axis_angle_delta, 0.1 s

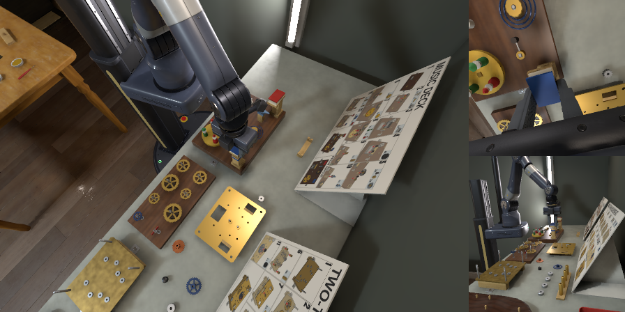R 393 -221 121, -1 0 -100, 97 -24 -1, 31. Base. Camera 543 -486 720, -22 37 -90, 93 37 -8

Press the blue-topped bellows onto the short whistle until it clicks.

position: 0.1 0.0 -0.1; gripper: 2.3
base: 0.0 0.0 0.0
